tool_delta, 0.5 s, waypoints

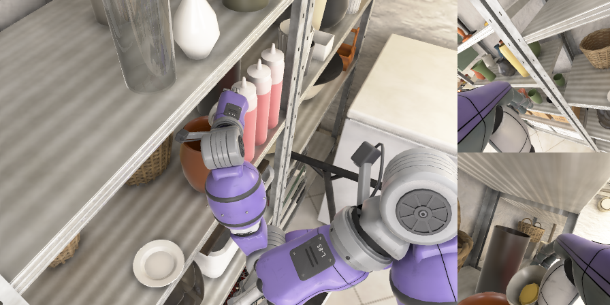R -20 668 705, -13 81 57, 33 -51 80, 59, tips 15 10 124, 23 86 126, 6 83 125, -10 42 56. L 63 494 201, 0 100 0, 97 0 26, 96, tips 15 12 123, 21 -106 124, 4 -106 125, -13 -107 122. Camera 2024, -1 75 66, 100 1 0

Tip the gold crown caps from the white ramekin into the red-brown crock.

R505502509482472471485t501514499i499494500m500493499r500500500 L500500501
